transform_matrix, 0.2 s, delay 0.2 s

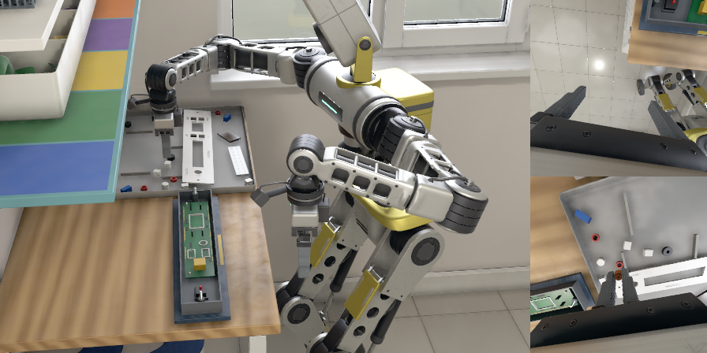R 430 -295 96, 0 -1 -100, -31 -95 1, 12. L 358 380 199, 0 0 -100, -42 -91 0, 110. Base. Camera 894 1469 1075, -33 -80 -51, -92 39 -1
right matrix: 0.950 -0.311 0.000 0.430 -0.311 -0.950 -0.006 -0.295 0.002 0.005 -1.000 0.096; gripper: 0.012
left matrix: 0.906 -0.423 -0.003 0.358 -0.423 -0.906 -0.001 0.380 -0.002 0.002 -1.000 0.199; gripper: 0.110
base: 0.000 0.000 0.000

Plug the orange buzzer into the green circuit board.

right matrix: 0.953 -0.304 -0.001 0.432 -0.304 -0.953 -0.005 -0.209 0.001 0.005 -1.000 0.098; gripper: 0.000
left matrix: 0.906 -0.424 -0.002 0.358 -0.424 -0.906 -0.001 0.380 -0.002 0.002 -1.000 0.199
